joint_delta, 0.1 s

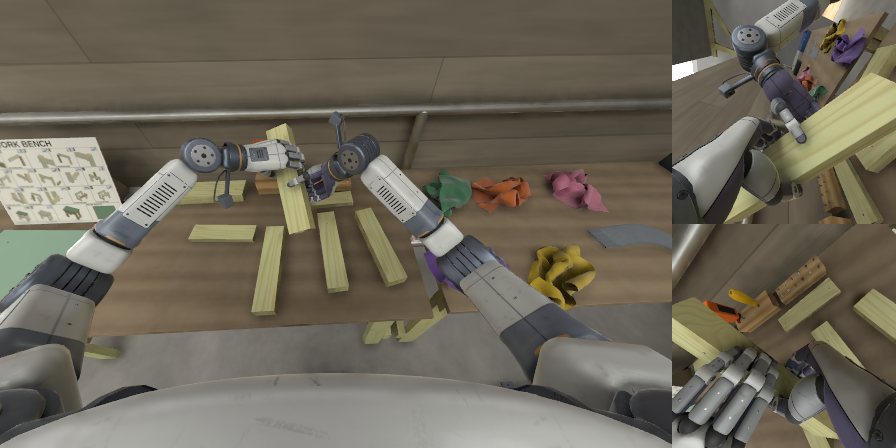R joints 50 10 -46 87 52 -75 114, 596 109 254, -8 93 -37, 60 -25 -76, 32, tips 16 21 124, 18 67 125, 4 67 125, -13 67 121, -28 66 109. L joints 48 45 -44 97 91 -45 -65, 630 130 277, 57 -27 -78, -4 94 -35, 57, tips 14 -7 125, 22 -80 125, 4 -80 125, -12 -80 122, -28 -79 109. Torso joints 738. Base. Head 0 52. Camera 126 0 682, 62 0 -79, 0 -100 0

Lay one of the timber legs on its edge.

R501500500499500496503486t502530491i502485496m501493498r500495499l501497499 L500502499505495501504497t501501500i500499500m500499500r500499500l500499500 B500500500 E499500
